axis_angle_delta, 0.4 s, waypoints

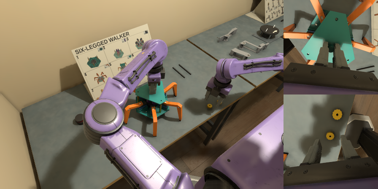R 360 -215 57, 0 0 -100, -95 -31 0, 50. L 520 35 150, 0 1 -100, 86 -51 0, 17. Base. Camera 100 361 745, 54 -34 -77, -55 -83 -2

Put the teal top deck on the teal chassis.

right position: 0.0 0.0 0.0
left position: 0.0 0.0 -1.3; gripper: 0.8
base: 0.0 0.0 0.0
